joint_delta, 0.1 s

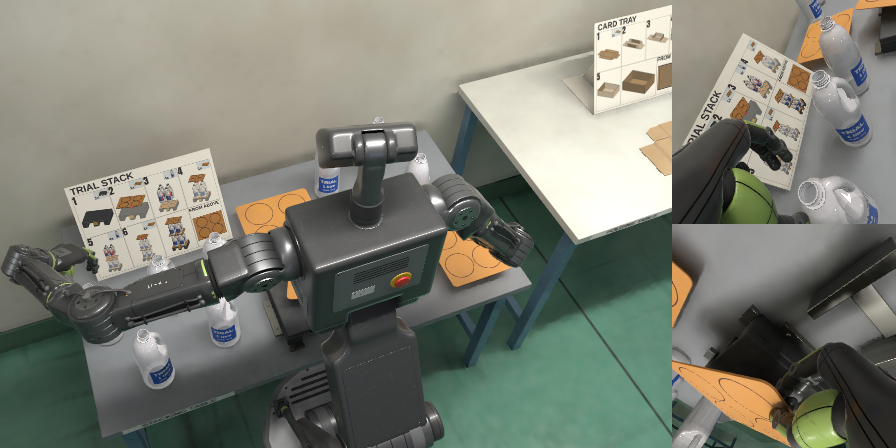R joints -8 42 -20 90 96 -71 78, 280 -166 151, -11 99 2, 0 2 -100, 0, tips 16 42 123, 22 56 124, 6 55 124, -10 43 56, -22 42 51. L joints 10 81 -24 61 128 -69 -88, 369 585 284, 0 0 -100, -65 76 0, 51, tips 15 -14 124, 24 -80 126, 6 -80 125, -10 -40 66, -21 -39 60. Torso joints 474. Base. Camera -679 392 1684, 56 -26 -79, -38 -92 4

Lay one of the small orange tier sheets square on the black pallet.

R609454434408467432460500t500513495i499494498m500496498r500500500l500500500 L500500500499500500500500t500500500i500500500m500500500l500500500 B500500500
